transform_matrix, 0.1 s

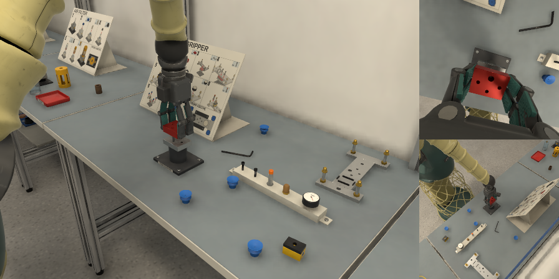R 674 -114 117, 0 0 -100, -28 -96 0, 64. Camera -61 -647 576, 76 44 -48, 50 -87 -1
matrix: 0.961 -0.277 -0.002 0.674 -0.277 -0.961 0.002 -0.114 -0.002 -0.001 -1.000 0.117; gripper: 0.064

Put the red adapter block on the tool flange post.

matrix: 0.961 -0.277 -0.004 0.674 -0.277 -0.961 0.001 -0.113 -0.004 0.000 -1.000 0.111; gripper: 0.054
